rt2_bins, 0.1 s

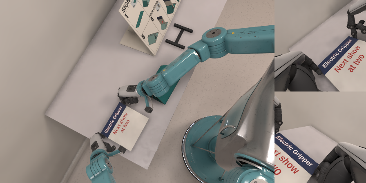R 548 156 27, 8 28 -96, 97 20 13, 0, tips 21 44 80, 17 50 125, 6 44 74. L 515 338 32, -14 -24 -96, -97 22 9, 31, tips 15 -15 124, 14 -79 126, 6 -44 74. Base. Camera 293 322 973, 24 -24 -94, -84 -53 -8

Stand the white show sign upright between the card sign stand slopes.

0 127 124 141 128 118 128 255 128 128 128 128 128 128 128 128 128 128 125 140 128 117 128 168 128 128 128 128 128 128 128 128 128 128 128 128
